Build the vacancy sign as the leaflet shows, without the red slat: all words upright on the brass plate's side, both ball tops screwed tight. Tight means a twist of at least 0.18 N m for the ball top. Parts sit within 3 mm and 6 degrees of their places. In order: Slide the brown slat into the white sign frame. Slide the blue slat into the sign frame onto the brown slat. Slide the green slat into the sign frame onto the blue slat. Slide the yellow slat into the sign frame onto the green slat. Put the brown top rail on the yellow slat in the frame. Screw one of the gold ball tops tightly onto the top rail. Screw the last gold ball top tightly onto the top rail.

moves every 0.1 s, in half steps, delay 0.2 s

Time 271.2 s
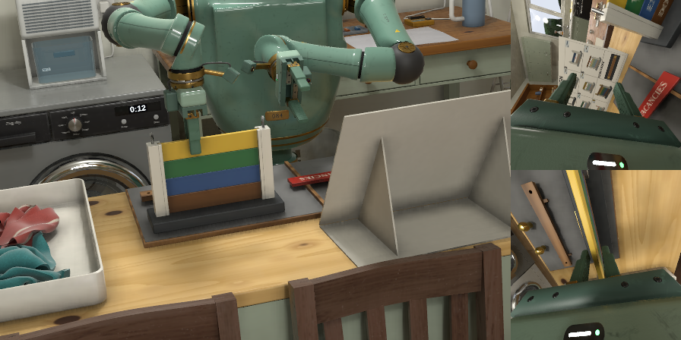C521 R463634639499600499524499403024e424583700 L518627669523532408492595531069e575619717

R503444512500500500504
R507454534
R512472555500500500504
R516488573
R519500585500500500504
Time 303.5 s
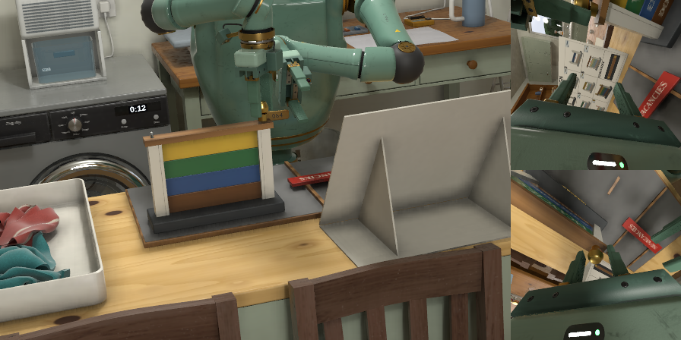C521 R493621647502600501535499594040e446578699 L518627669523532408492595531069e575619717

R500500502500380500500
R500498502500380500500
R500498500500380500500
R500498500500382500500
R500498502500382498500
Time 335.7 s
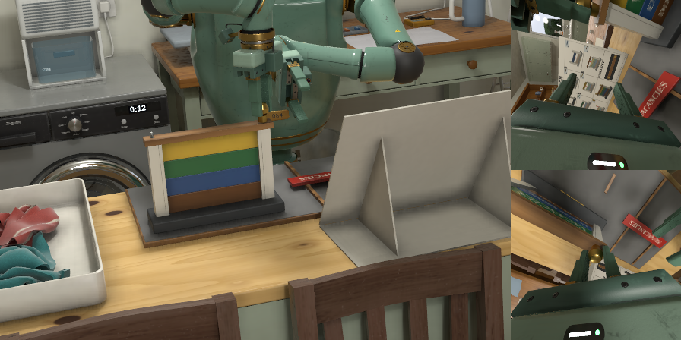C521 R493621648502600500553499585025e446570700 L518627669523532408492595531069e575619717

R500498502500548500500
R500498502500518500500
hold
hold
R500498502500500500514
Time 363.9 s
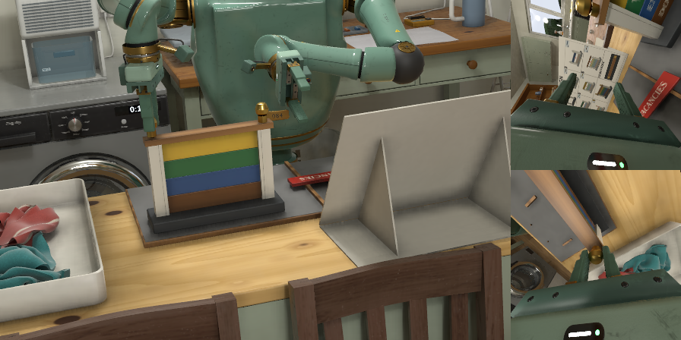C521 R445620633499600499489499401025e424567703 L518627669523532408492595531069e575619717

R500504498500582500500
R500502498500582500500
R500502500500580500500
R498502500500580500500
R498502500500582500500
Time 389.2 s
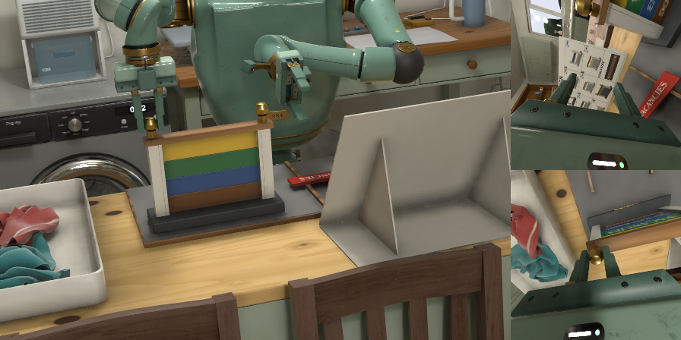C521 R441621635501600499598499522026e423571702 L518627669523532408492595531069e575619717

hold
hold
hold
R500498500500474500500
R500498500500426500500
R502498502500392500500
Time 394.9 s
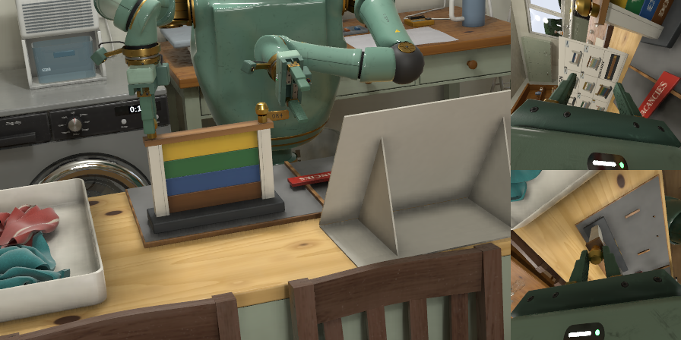C521 R440621632502600501510499600025e422570703 L518627669523532408492595531069e575619717

R500498502500580500500
R500498502500578500500
R500498502500578500500
R500498502500580500500
R500498502500580500500
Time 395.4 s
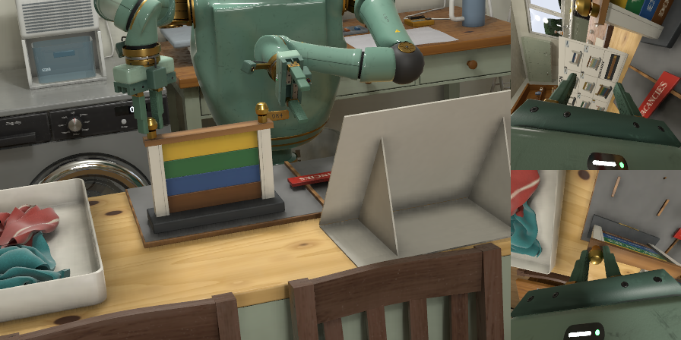C521 R440621634501600499575499566025e422570702 L518627669523532408492595531069e575619717

R500498502500562500500
R500498502500530500500
hold
hold
R500498502500500500514
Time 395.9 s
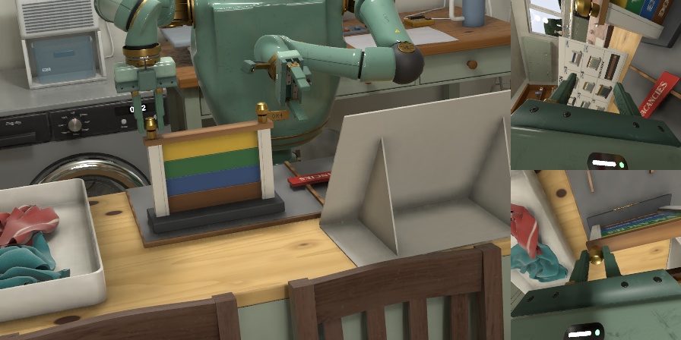C521 R441621635501600499598499521025e422571702 L518627669523532408492595531069e575619717

hold
hold
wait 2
R500500500500474500500
R500500500500426500500
R500498502500392500500
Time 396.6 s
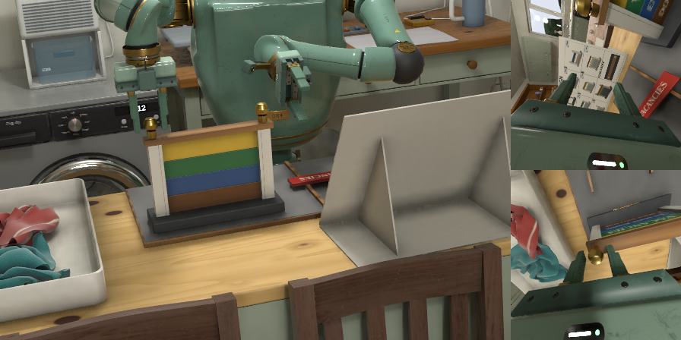C521 R441621635501600499598499521039e422571702 L518627669523532408492595531069e575619717

R502498502500382500500
R500498502500380500500
R500498500500380500500
R500498500500380500500
R500498500500382500500
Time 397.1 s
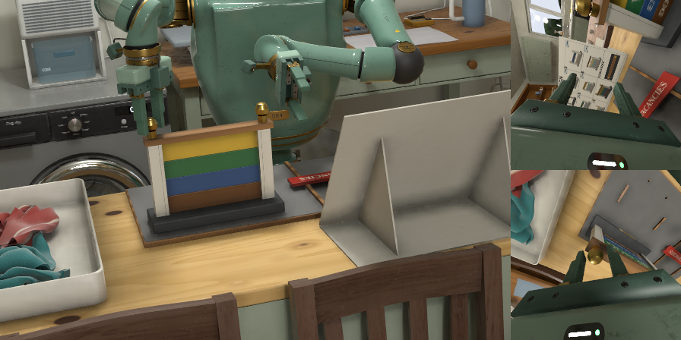C521 R440621633501600500542499591039e422570702 L518627669523532408492595531069e575619717

R500498502500382500500
R502498502500380500500
R500498500500380500500
R500500500500382500500
R500500502500382500500
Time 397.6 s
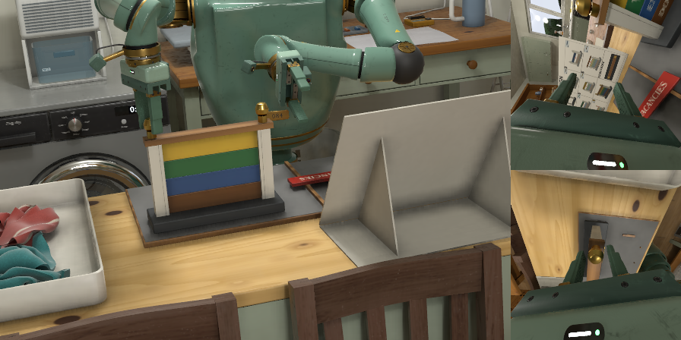C521 R441621631500600502436499577039e423569702 L518627669523532408492595531069e575619717

R500498502500380500500
R500498500500406498500
R500498500500456498500
hold
hold
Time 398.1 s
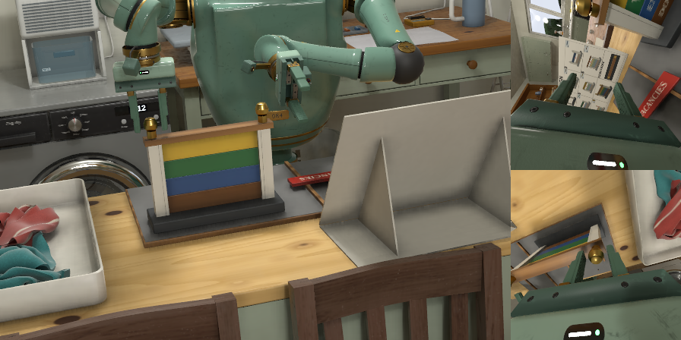C521 R444621630499600502401499483039e424569702 L518627669523532408492595531069e575619717

hold
hold
R500500502500500500496
hold
R500498502500500500496
hold
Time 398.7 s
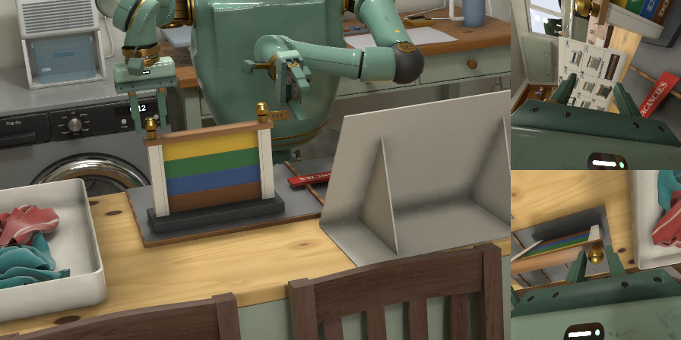C521 R444621630499600502402500479035e423569702 L518627669523532408492595531069e575619717

R500498502498500500496
hold
R500498500500500500496
hold
R500498500500500500496
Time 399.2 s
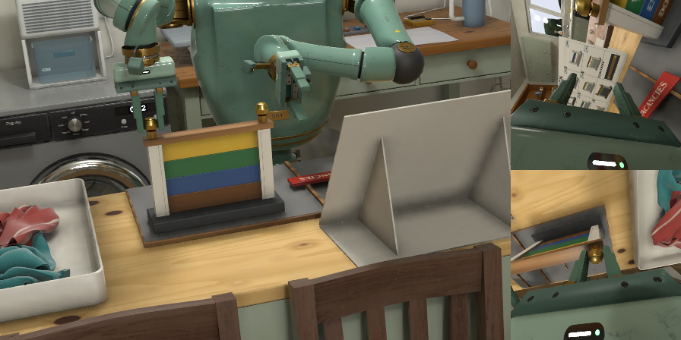C521 R444621631499600501402499479026e422569703 L518627669523532408492595531069e575619717

hold
R500498500500500500496
hold
R500498502
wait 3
R500498502500518500500
R500498502500548500500
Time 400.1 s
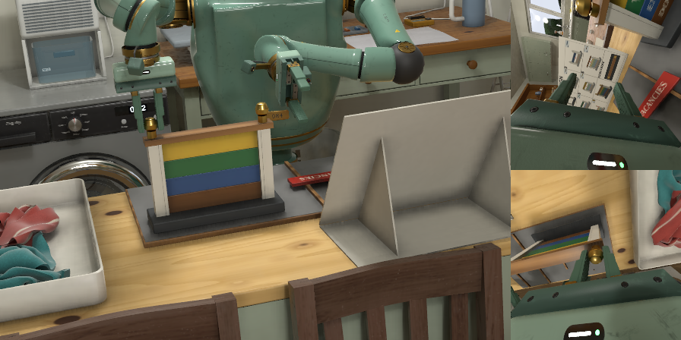C521 R444621631499600501402499479025e423569703 L518627669523532408492595531069e575619717

R500498502500572500500
R500498502500578500500
R500498502500578500500
R500498502500580500500
R500498502500580500500
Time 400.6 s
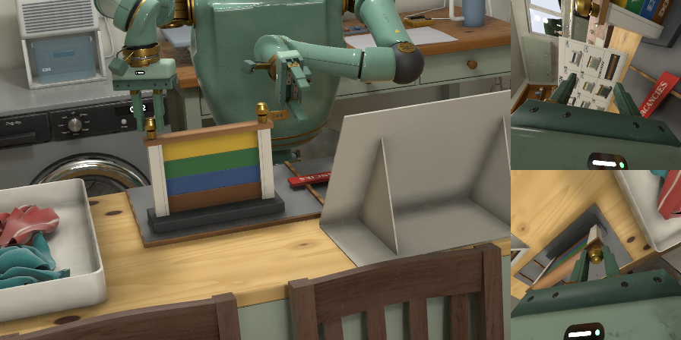C521 R443621630500600502403499525025e422569703 L518627669523532408492595531069e575619717

R500498502500578500500
R500498502500578500500
R500498502500580500500
R500498502500580500500
R500498502500580500500
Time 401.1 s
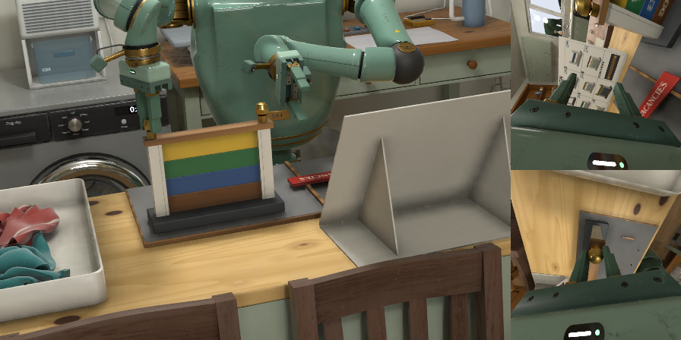C521 R441621631501600501446500584025e422569703 L518627669523532408492595531069e575619717

R500498502500580500500
R500498502500580500500
R500498502500578500500
R500498502500578500500
R500498502500580500500
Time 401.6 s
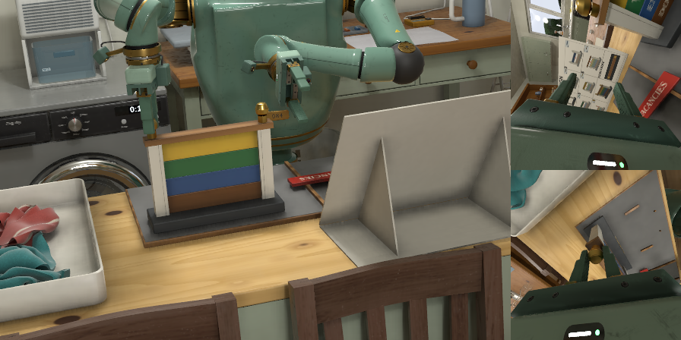C521 R440621632501600500511500599025e422570702 L518627669523532408492595531069e575619717

R500498502500580500500
R500498502500578500500
R500498502500578500500
R500498502500580500500
R500498502500562500500
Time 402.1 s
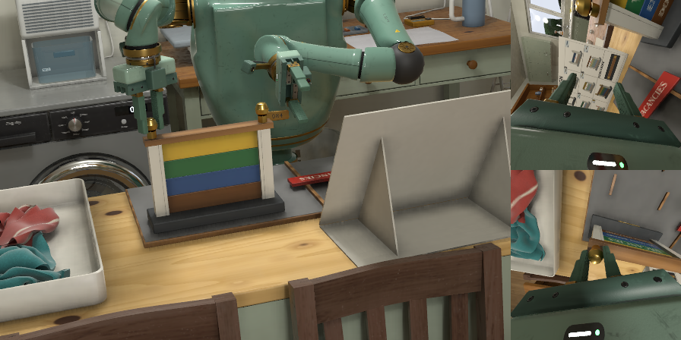C521 R441621634501600499580500560025e423571702 L518627669523532408492595531069e575619717

R500498502500530500500
hold
hold
R500498502500500500514
hold
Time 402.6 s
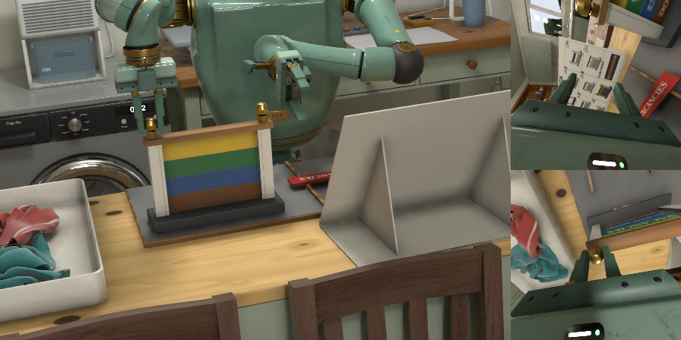C521 R441621635501600499598500521025e423571702 L518627669523532408492595531069e575619717

hold
hold
hold
R500500500500474500500
R500500502500426500500
R500498502500392500500
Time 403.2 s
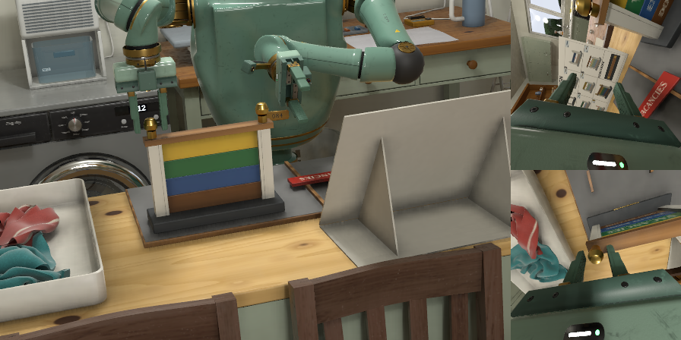C521 R441621635501600499597499523039e423571702 L518627669523532408492595531069e575619717

R498498500500382500500
R500498500500380500500
R500498502500380500500
R500498502500380500500
R500498502500382500500
